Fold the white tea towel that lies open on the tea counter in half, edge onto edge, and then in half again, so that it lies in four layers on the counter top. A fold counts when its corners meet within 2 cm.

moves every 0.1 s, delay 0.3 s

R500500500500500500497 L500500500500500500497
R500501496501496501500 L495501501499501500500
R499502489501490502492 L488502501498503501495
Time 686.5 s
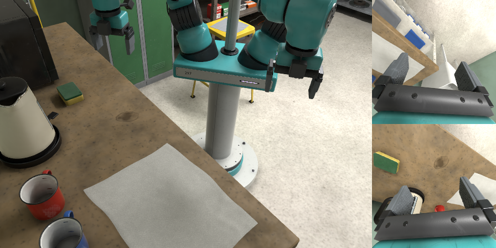C542 R446611452500600500597500476094 L564610401500600501597500476094

R497504480502483504500 L480504502497504502500
R496505473503477505495 L474505503496506503494
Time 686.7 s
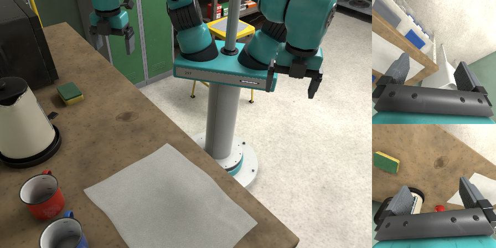C542 R446611452500600500597500477091 L564610401500600501597500476091

R497506469504473506500 L470506503495507503500
R496506469504472506494 L469505504495507503495
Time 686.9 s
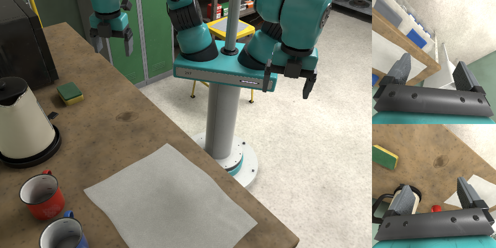C542 R446611449498600501599502486086 L560610401499600499596501473086

R496506469504473506500 L470506504496507503500
R496506469503473506495 L470505504495507503494
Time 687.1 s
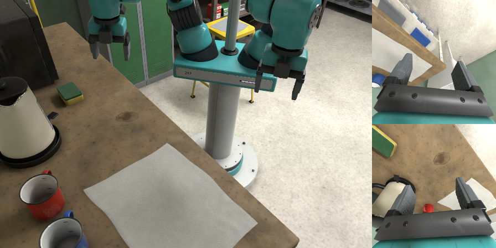C542 R445612443493600503600507506081 L554612402497600495595502468080

R497508468503473507500 L469508503495507503500
R496510468503473507494 L468510504495507503495
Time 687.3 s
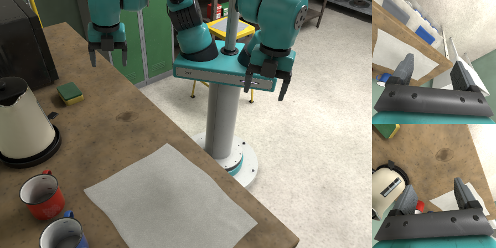C542 R445614436488599504596510526075 L548613403495600492593502463075

R496514467504473506500 L469514503495507504500
R496516469504473506495 L469516504495507504494
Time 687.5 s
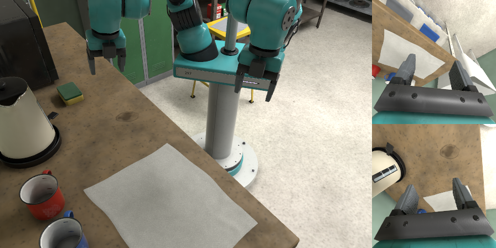C542 R444615429483598503588514546070 L541614403492599489591502458069

R496519468503473506500 L470518503496506503500
R496519468503473506494 L469519504495507503495
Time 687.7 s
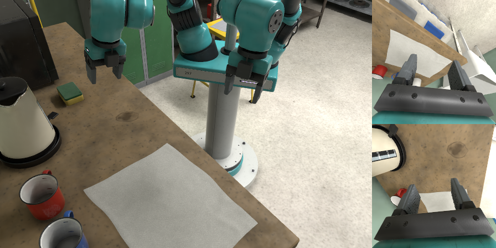C542 R443617422477597502576517563064 L534617404489598486588503454064

R496520468503473506500 L469519504495507503500
R497519468503473506495 L470518504495507503495
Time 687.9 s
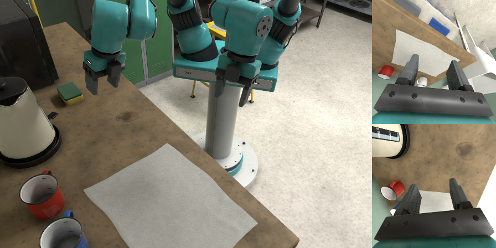C542 R443621415473596500560517578059 L527621405486598483586503449058

R497520467503472506500 L469520504495507503500
R497520467503472506495 L469520504495507504494
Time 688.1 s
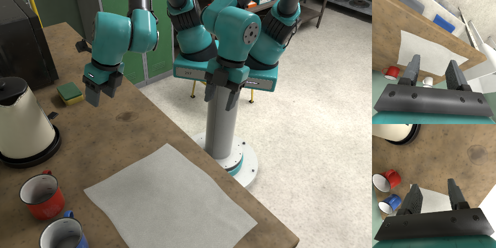C542 R442625408469595496542517589053 L521625405483597480583503444053

R496523468503473507500 L469523504495507503500
R497527467503473507494 L469526504495507503495
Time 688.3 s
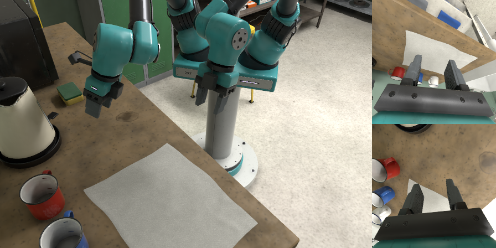C542 R442630401466594492522516596048 L514629406480595478580503440048

R497530467503473506500 L469529504495507503500
R498531468503473506496 L470531504495506503496
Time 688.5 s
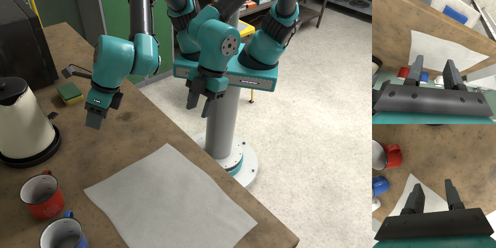C542 R441634394464592487501514599043 L507634407476594475577502436042

R497531470503474505500 L471531504496506503500
R498529472503477505500 L474528504496506503497
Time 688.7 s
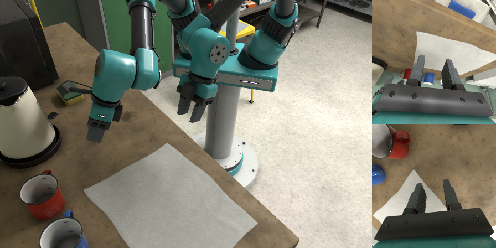C542 R441640387462591482480511597037 L500640407473593473573501432037

R498525476502480504500 L478524503496505503500
R499518482501485503500 L483518503497504502500
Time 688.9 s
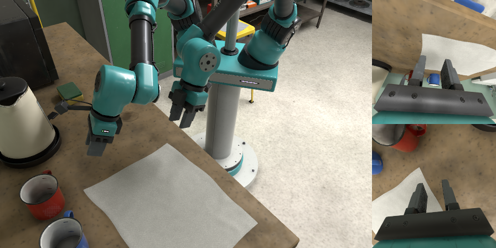C542 R440647380462590477460507592033 L494647408470591471570500428033

R499511489500491502500 L490511502
R500505495500496501497 L496504500500501501500
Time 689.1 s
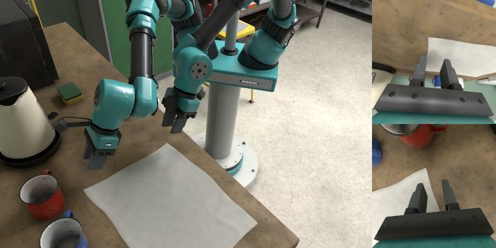C542 R440653374463589473445503584033 L488652409467590470567499425030

hold
L500500500
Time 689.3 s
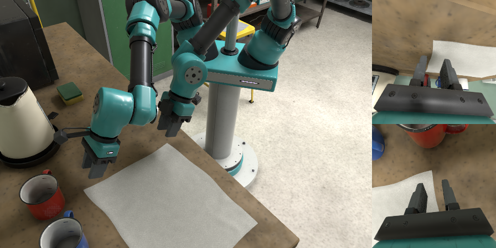C542 R440657370464589470437501578033 L485656410466589469565499424030

hold
hold
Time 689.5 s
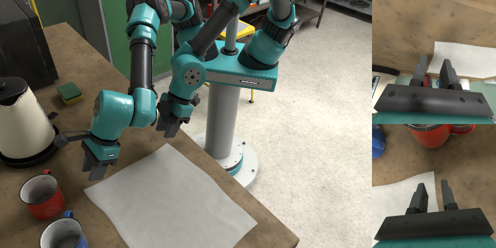C542 R440657370465588469435501576030 L484656409465589470564499424030

hold
R497506497 L499507498
R493516492 L496518495499500500500
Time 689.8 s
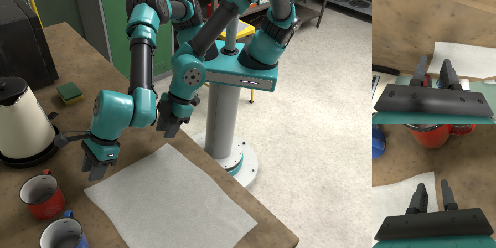C542 R440657370465588469436501576030 L484657410465588470564499423030

R490522489 L495523493
R491518490 L495521495
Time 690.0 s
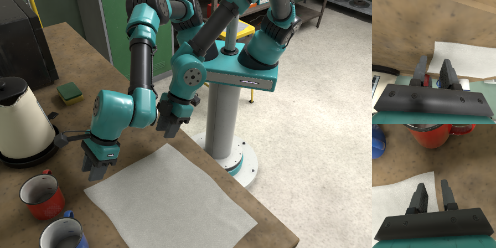C542 R440657370465588469436501577030 L484657410465588469564499423030

R494512494 L496514496
R497508497 L498508498
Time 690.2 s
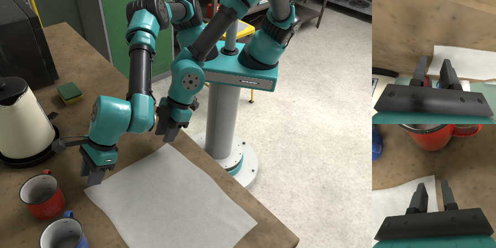C542 R438661367465588469436501577030 L483661408465588469564499423030

R498504499 L499503499
hold
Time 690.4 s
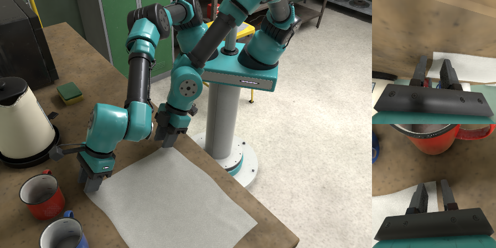C542 R436665365465588469436501577030 L482665407465588469564499423030

R499505500 L499503499
hold
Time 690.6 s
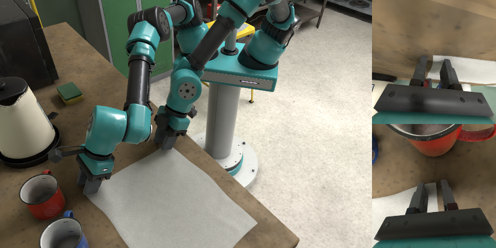C542 R436665365465588469436501577030 L482666407465588469564499423030

L500503500
hold
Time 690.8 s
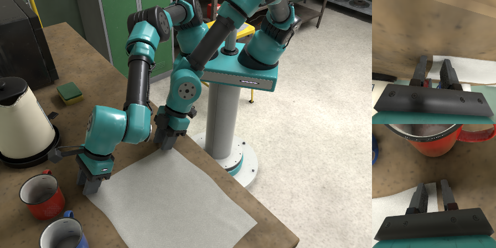C542 R436665365465588469436501577030 L482666407465588469564499424030

hold
R500504500501500500470 L500503500500500500470
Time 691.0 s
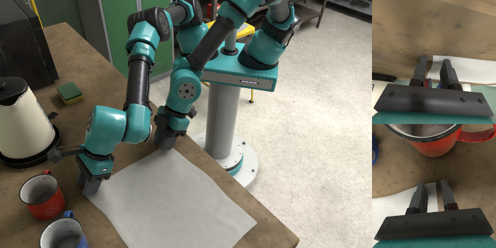C542 R436665365465588469436502577030 L482666407465588469564498423030

hold
hold
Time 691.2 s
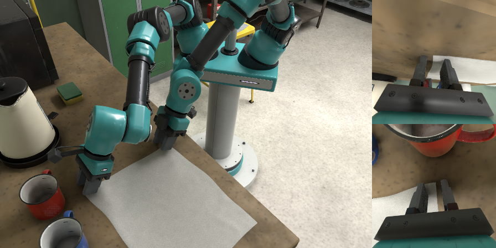C542 R436665365465588469436502577030 L482666407465588468564498423030

hold
hold
